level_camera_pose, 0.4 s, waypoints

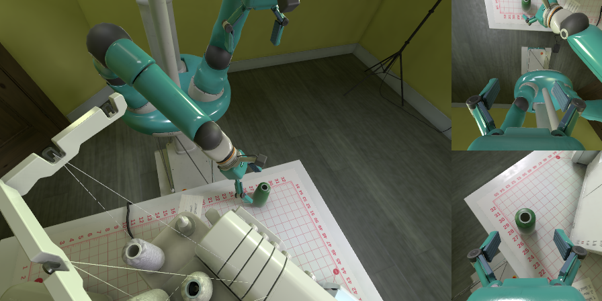R 111 579 263, 60 77 -22, -33 0 -94, 96. L 69 247 447, 0 100 0, -95 0 -30, 96. Camera 684, 3 83 56, 100 -4 0
R528645316560577478467500406096 L517562362500600500405500470096

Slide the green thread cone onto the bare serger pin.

R536655313560577478467500406053
